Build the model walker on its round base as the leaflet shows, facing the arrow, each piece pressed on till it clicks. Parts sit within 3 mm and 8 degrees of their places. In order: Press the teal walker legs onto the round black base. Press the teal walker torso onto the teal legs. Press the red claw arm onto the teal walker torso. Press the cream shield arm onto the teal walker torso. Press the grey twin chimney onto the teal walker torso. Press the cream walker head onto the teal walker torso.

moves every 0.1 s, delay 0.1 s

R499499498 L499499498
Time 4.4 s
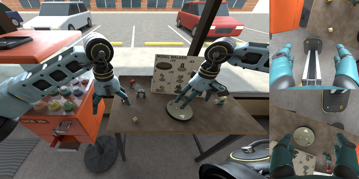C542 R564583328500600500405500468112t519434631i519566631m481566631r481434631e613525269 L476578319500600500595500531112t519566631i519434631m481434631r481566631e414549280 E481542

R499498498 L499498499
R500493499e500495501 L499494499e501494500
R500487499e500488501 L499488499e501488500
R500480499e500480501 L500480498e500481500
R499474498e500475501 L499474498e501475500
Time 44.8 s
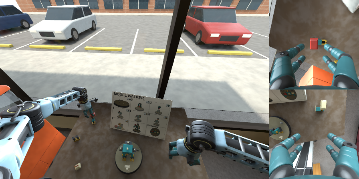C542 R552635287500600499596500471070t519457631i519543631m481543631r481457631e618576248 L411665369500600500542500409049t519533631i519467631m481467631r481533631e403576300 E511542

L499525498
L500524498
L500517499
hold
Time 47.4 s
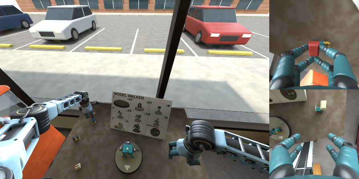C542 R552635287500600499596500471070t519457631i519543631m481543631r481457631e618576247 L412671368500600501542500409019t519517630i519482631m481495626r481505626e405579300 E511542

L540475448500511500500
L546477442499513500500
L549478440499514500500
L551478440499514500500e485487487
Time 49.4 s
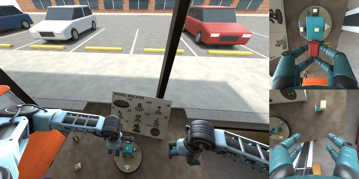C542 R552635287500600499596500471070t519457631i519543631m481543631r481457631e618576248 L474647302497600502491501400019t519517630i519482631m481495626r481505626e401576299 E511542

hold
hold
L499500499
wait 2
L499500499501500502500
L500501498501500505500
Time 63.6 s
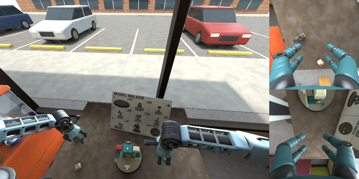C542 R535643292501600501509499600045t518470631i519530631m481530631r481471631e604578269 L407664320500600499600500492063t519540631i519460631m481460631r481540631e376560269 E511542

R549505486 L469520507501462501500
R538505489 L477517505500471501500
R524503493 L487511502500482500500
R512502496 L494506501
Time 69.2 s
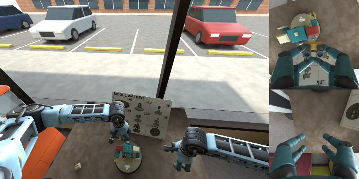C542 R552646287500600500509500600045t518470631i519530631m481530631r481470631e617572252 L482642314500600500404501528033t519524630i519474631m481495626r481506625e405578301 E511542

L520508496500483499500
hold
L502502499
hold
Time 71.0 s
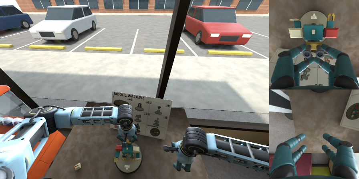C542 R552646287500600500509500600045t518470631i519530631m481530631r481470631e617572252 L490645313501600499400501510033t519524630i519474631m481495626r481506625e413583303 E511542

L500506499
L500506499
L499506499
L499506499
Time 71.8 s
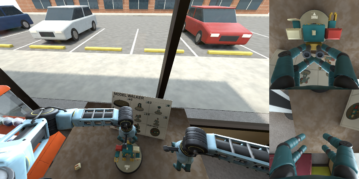C542 R552646287500600500509500600045t518470631i519530631m481530631r481470631e617572252 L490649313501600499400501510033t519524630i519474631m481495626r481506625e414585303 E511542

L499499499
hold
hold
hold
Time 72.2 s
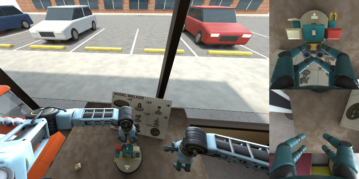C542 R552646287500600500509500600045t518470631i519530631m481530631r481470631e617572252 L490649313501600499400502510033t519524630i519474631m481495626r481506625e414585302 E511542

hold
hold
L499499499
L499498499t500480494i500533486
hold
L499498499
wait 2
L498499499t500489498i500518495m500505498r500495498
L498500499t500500499i500501500m500499500r500499500
Lt500502500i500498500m500498500r500502500
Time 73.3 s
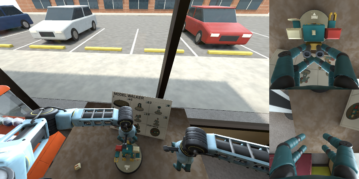C542 R552646287500600500509500600045t518470631i519530631m481530631r481470631e617572252 L490648313501600499400501510034t519524631i519474632m481494626r481506626e414585302 E511542

L499497499t500504500i500497500m500496500r500504500
L499485499t500511500i500491499m500483502r500517502
L498472499500502500500t500513500i500486499m500476504r500524504
L492461499500510500500t500508500i500491499m500477504r500523504
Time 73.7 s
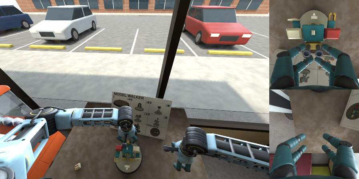C542 R552646287500600500509500600045t518470631i519530631m481530631r481470631e617572252 L489647313501600499400501510044t519529631i519469632m481488627r481512626e413584302 E511542

L484459498500521500500i500498500m500485503r500516503
L472469498500536501500i500502500m500491501
L463483497500548501500i500503500
L457495496500557501500r500502500
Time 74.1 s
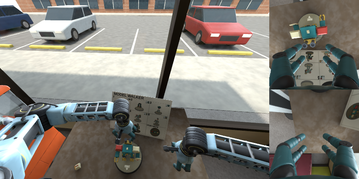C542 R552646287500600500509500600045t518470631i519530631m481530631r481470631e617572252 L485635313501600500404501529060t519537631i519461631m481466631r481534631e408578303 E511542

L454502495500560500500r500502500
L454509494500561501500
L455516493500561501500
L457522491500561501500
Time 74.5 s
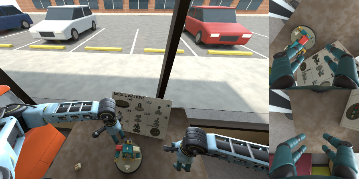C542 R553646287500600500509500600045t518470631i519530631m481530631r481470631e617572252 L471634312501600500443501582058t519537631i519463631m481464631r481537631e396572296 E511542

L459524489500561500500
L459526487500561500500e476486472
L458526485500561500500
L458526485501561500500
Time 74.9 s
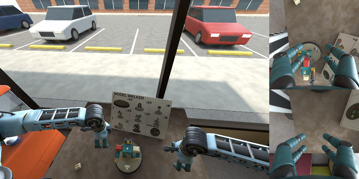C542 R553646287500600500509500600045t518470631i519530631m481530631r481470631e617572252 L457642309500600499509501600058t519537631i519463631m481464631r481537631e386569286 E511542

L458527484501561500500
L458527483501561500500
L458527482500561500500
L459527481500561500500
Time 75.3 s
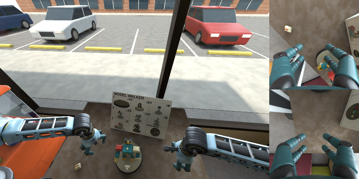C542 R553646287500600500509500600045t518470631i519530631m481530631r481470631e617572252 L443651305500600500571500570058t519537631i519463631m481464631r481537631e380564276 E511542

L459526480500561500500
L459526478501561500500
L459526477501562500500
L459527475501562500500
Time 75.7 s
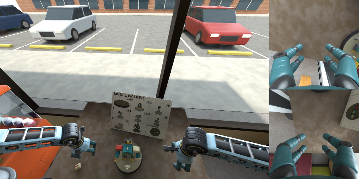C542 R553646287500600500509500600045t518470631i519530631m481530631r481470631e617572252 L430661299500600499600500508058t519537631i519463631m481464631r481537631e376560267 E511542

L460526474500561500500
L464524475500556500500
L469522477500550500500
L476518481500541500500
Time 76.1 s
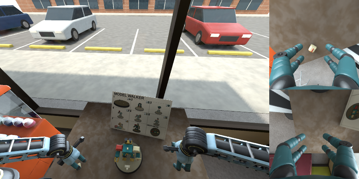C542 R553646287500600500509500600045t518470631i519530631m481530631r481470631e617572252 L416670291500600500582500442058t519537631i519463631m481464631r481537631e374557262 E511542

L482513484500532501500
L489507490500519501500
hold
L499501498500503500500
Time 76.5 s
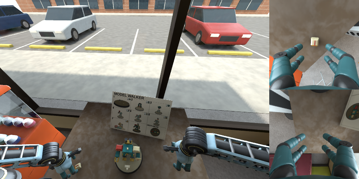C542 R553646288500600500509500600045t518470631i519530631m481530631r481470631e618572252 L409675285500600500552500415058t519537631i519463631m481464631r481537631e374556261 E511542

L500500499
hold
hold
hold
L502509500t500498500i500503500m500504500r500496500
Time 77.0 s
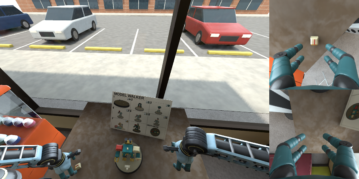C542 R553646288500600500509500600045t518470631i519530631m481530631r481470631e617572252 L409675285500600499550500413058t519537631i519463631m481464631r481537631e374556261 E511542

L503519500501500500500t500491499i500513498m500513498r500487498
L504526500t500497500i500505500m500505500r500495500
L503525499t500489498i500516497m500515497r500485497
L502518499t500501501i500497501m500496501r500504501
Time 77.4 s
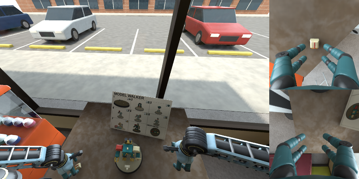C542 R553646288500600500509500600045t518470631i519530631m481530631r481470631e617572252 L410681286500600500550500413045t519532630i519470630m481471630r481529630e375560263 E511542

Li500495501
hold
hold
hold
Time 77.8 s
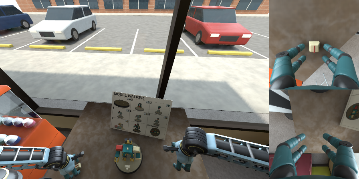C542 R553646287501600500509500600045t518470631i519530631m481530631r481470631e617572252 L410685286500600500550500413047t519532631i519468631m481468631r481532631e376564266 E511542

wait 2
Lt500494500i500506500m500506500r500494500
Lt500488500i500512500m500512500r500488500
Lt500487500i500512500m500512500r500488500
Lt500487500i500513500m500512500r500488500
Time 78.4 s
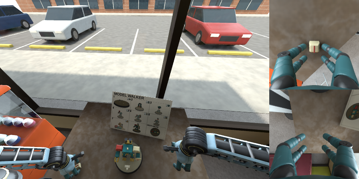C542 R553646287500600500509500600045t518470631i519530631m481530631r481470631e617572252 L410685286500600500550500413033t519524632i519475631m481475631r481526631e376564266 E511542

Lt500489500i500513500m500512500r500488500
Lt500498499i500502499m500503499r500497499
Lt500492496i500513495m500509496r500491496
L500500499t500485492i500524488m500517491r500483491
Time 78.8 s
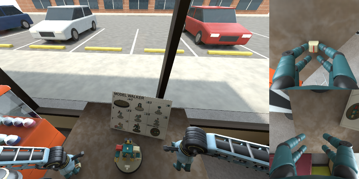C542 R553646288500600500509500600045t518470631i519530631m481530631r481470631e617572252 L410685286500600500550500413022t519518632i519479632m481485631r481515631e376563266 E511542

Lt500481491i500530485m500523488r500477488
Lm500516491r500484491
Lm500512493
hold
Lr500488493
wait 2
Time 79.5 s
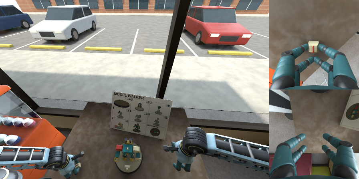C542 R553646287500600500509500600045t518470631i519530631m481530631r481470631e617572252 L410685286500600500550500413019t519516630i519481631m481495626r481506626e376564266 E511542

L503488502500499500500
L508476507500497500500
L520467517500493500500
L533465525500488500500
L544462531500484500500
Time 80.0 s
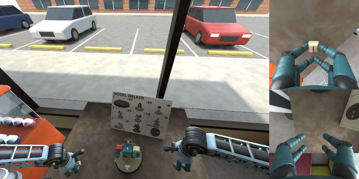C542 R553646288501600500509500600045t518470631i519530631m481530631r481470631e618572252 L412679288500600500552500415019t519516630i519481631m481495626r481506626e375561264 E511542

L550459533500481501500
L555457531500480501500
L558456528500479501500e512512530
L561456522500479501500
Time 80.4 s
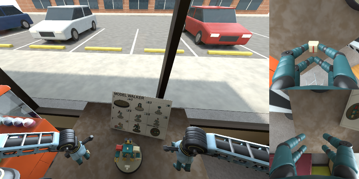C542 R553646288501600500509500600045t518470631i519530631m481530631r481470631e617572252 L427666298499600500568501427019t519516630i519481631m481495626r481506626e376562268 E511542

L563455518500478501500
L565455511500478500500
L567455505500478500500
L568455498500478500500
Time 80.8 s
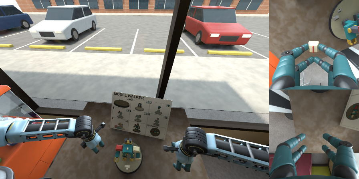C542 R553646287501600500509500600045t518470631i519530631m481530631r481470631e617572252 L447651305498600500584501446019t519516630i519481631m481495626r481506626e382567280 E511542

L568457491499478501500e543514549
L568463484499478501500e551513549
L567473479499478500500
L560491477500480500500t499483493i500529485
